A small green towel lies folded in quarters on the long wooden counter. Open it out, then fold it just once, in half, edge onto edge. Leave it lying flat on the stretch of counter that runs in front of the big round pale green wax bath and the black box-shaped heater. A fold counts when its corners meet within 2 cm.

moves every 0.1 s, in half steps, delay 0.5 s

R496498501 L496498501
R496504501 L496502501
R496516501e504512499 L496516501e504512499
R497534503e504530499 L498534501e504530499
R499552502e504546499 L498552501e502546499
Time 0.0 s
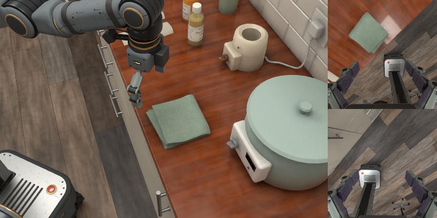C553 R441673284500600500457500410106e369632319 L488657382500600500457500410106e418627415

R501560502e504548499 L498560501e502550499
R498558501e504546499 L498558501e502550499
R496552501e502546499 L497554503e502548499
R494542502e504544499 L497542503e504542499
R496528501e505534496 L497528503e506534498
L496510501
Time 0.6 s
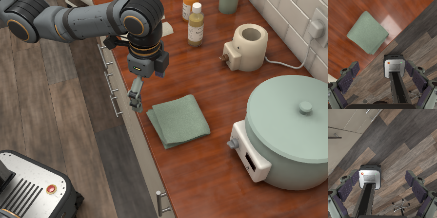C553 R441679284500600500457500410106e369637319 L488663382500600500457500410106e418632415

hold
hold
hold
hold
hold
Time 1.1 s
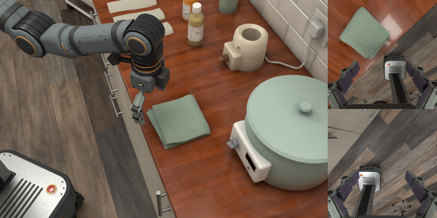C553 R441691284500600500457500410106e369649319 L488675382500600500457500410106e418644415

L504502505498506499500
L509504510497516497494
L516508518494526493500
L519512524492534492490
L525514528489540491500
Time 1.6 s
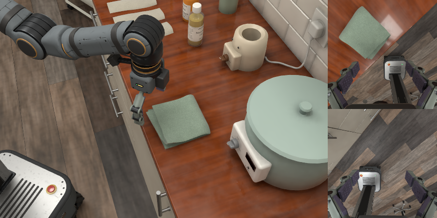C553 R441691284500600500457500410106e369650319 L488675382500600500457500410106e418645415

L525516528489542491495
L527514528489542491500
L526514526491540490495
L526512526491540490500
L526512526489540491495
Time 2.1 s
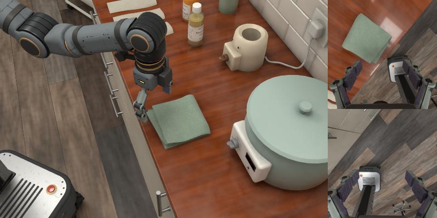C553 R441691284500600500457500410106e369650319 L491676384503600497445499416096e418646418

L524514526489542491500
L524514526489540491497
L519510522492532492500
L513506515494524493500
L505502509496514495500
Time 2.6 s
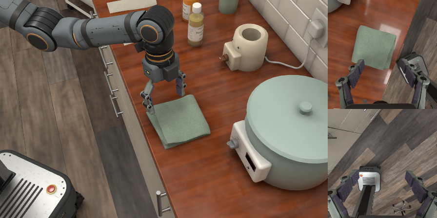C553 R441691284500600500457500410106e369650319 L498680391507599486419498441086e420648425

L501500504
hold
hold
hold
hold
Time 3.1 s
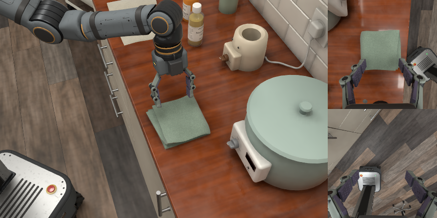C553 R441691284500600500457500410106e369650319 L503683396508597478406499465080e422647431

hold
L494496500
hold
L494496500
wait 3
L502510499504500501500
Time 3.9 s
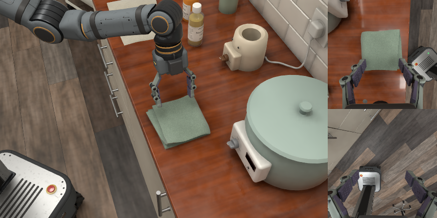C553 R441691284500600500457500410106e369650319 L503683396509597477406500466080e422647432

L510526497507500502500
L513542496509500504500
L513548496509500504500
L508546500
L502540501
L496534501
L494530502
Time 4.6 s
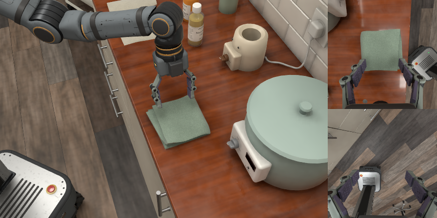C553 R441691284500600500457500410106e369650319 L503685396508597479406500466080e422646431

L496524501
L496518501502500499500
L496510501
hold
hold
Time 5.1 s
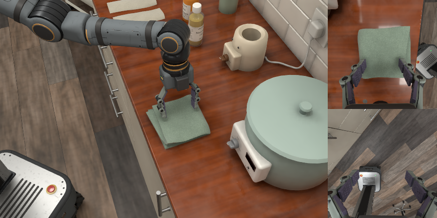C553 R441691284500600500457500410106e369650319 L506696395506598483406499466080e424642428

L496504501
L496508501
L496512501
L496512501
hold
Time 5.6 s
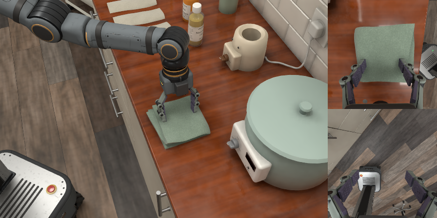C553 R441691284500600500457500410106e369650319 L506700395506599484406500466080e424642428

hold
L496508501
hold
hold
L493504506
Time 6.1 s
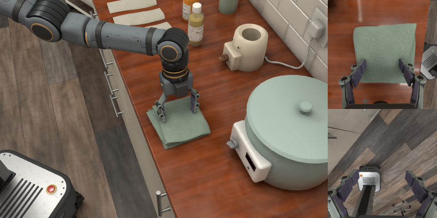C553 R441691284500600500457500410106e369650319 L506701395506598484406500466081e424642427

L490502515
L480500539
L467500566
L456502587
L451502597
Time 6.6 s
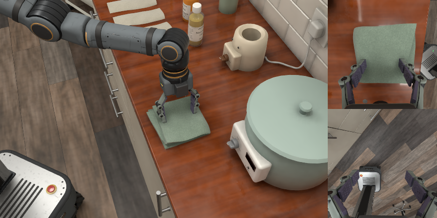C553 R441691284500600500457500410106e369650318 L506701395506598484406500466081e424641427

R497496503 L449504600
L451504599
L451504599
L452502597
L456502587
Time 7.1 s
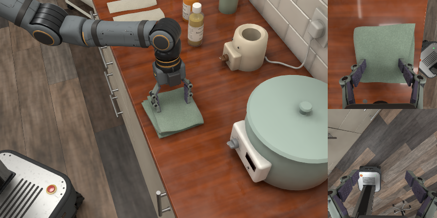C553 R441691284500600500457500410106e369650318 L501700406507598484406501466080e419652435

L464502572
L476502546
hold
L494502508
hold
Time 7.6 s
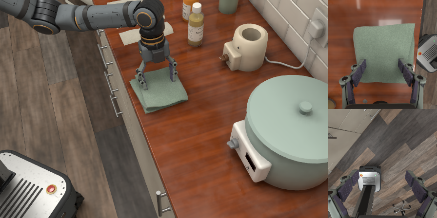C553 R441691284500600500457500410106e369650318 L491700425507598484406501466080e410661456

hold
hold
L494482502500500500503
L489464497
L469446478498500494500
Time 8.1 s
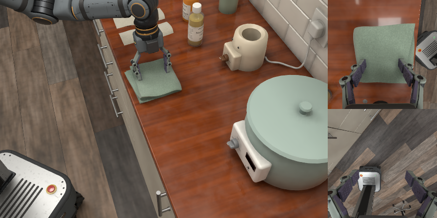C553 R441691284500600500457500410106e369649318 L487701435506598484406500466080e407661467

L447444459499500490500
L434452450499500488497
L439468455499500490500
L461484472
L482494486
hold
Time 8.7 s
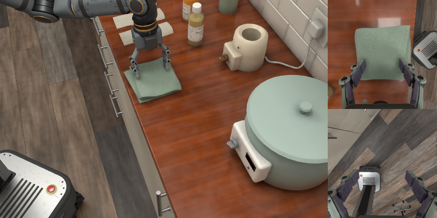C553 R442691284500600500457500410106e369650319 L485696434507598483406501466083e406661468

hold
hold
hold
hold
hold
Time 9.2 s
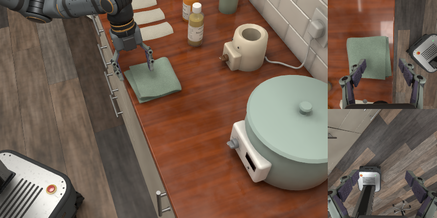C553 R441691284500600500457500410106e369649318 L475689426514598483406508466080e400664472

hold
L501510502500500500486
L505522503500500500480
L505538505
L505542503
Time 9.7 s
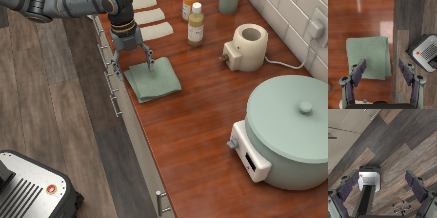C553 R441691284500600500457500410106e369650318 L475689426513598483406507466080e401664472

L501538502
L498526501
L496514501
hold
hold
L498498501500500500497
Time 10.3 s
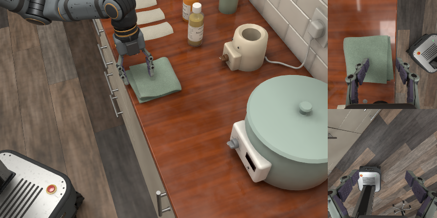C553 R441691284500600500457500410106e369650318 L476694426513598483406506466067e399665471

hold
L498496499
L498496499
L498496499500500500490
L496496501
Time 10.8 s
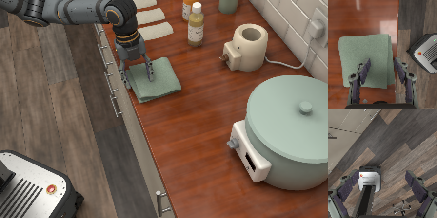C553 R441691284500600500457500410106e369650318 L476699426513598483406507466060e398666470

L497496503500500500490
L496496501500500500490
L498496501500500500490
L496496499498500501490
L496496501498500501490
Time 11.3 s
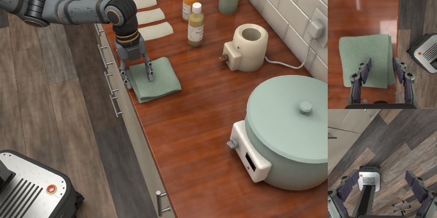C553 R441691284500600500457500410106e369650319 L476699426513598483406507466052e398666470

L496498501500500500490
L498500499500500500490
L498502499500500500490
L498502499500500500492
L498502499500500500494
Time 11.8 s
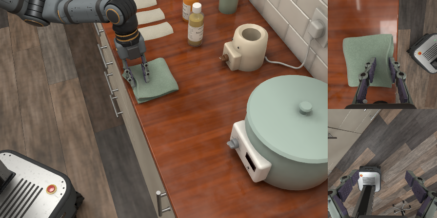C553 R441691284500600500457500410106e369650318 L476698427513598483406507466029e399666471

L498502499500500500495
L499502498500500500495
hold
hold
L498500501
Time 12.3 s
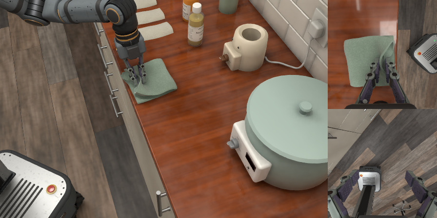C553 R441691284500600500457500410106e369650318 L476698427513598482406506466010e398666471

hold
hold
L502490501
L507478504
L521458509
L535446515
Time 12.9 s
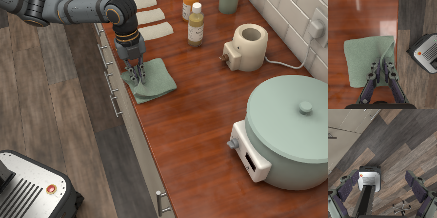C553 R441691284500600500457500410106e369649318 L476698426513598483406506466008e399666470

L554440520503500503500
L567448525504500507500
L578464528505498509500
L585480530507498510500
L588496531509500510500
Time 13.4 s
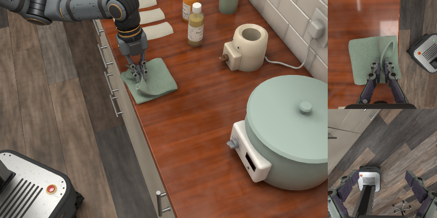C553 R441691284500600500457500410106e369649318 L479694427513598482406506466007e400664470

L587508529508500508500
L585520528511500501500
L578530526513500494500
L569536522516500483500
L558538521516500475500
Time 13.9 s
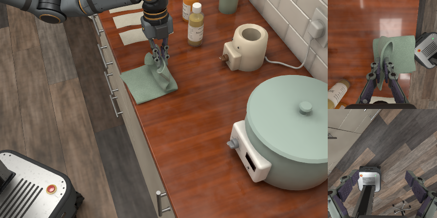C553 R442691284500600500457500410106e369650319 L496686434506599485406500466007e415655461

L544534517515500473500
L533526514512500476500
L517514508
L505506503504500491500
hold
